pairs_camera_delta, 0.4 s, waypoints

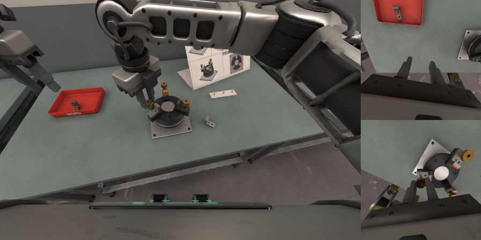R -102 -59 379, 0 57 82, 56 -68 47, 24. L -365 -90 322, 0 57 82, 100 1 -1, 45. Base. Head 0 55. Camera 1295, 0 -57 -82

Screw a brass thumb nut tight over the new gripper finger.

R: position x=-1 y=+3 z=+5 rotation rx=+0.0 ry=+0.0 rz=+0.1 grip=-6 | L: position x=-4 y=+1 z=-1 rotation rx=+0.0 ry=-0.5 rz=-0.3 | base forward=+0 left=+0 turn_left=+0.0
